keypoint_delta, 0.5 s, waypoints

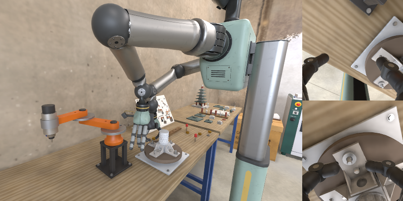R 27 420 842, 7 100 5, 86 -9 51, 35, tips 0 -27 129, 23 100 131, 0 25 130, -23 100 131. L -34 317 638, 0 100 0, 14 0 99, 74, tips 0 47 145, 23 -101 131, 0 -45 146, -23 -101 131. Base. Camera 496, 1 19 98, 100 -4 0

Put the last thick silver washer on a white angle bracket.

R572454550491499495502501494t500500500i500502498m500500500r500503498 L500500500501500505500500496t500500500i500497497m500501500r500498498 B500500500
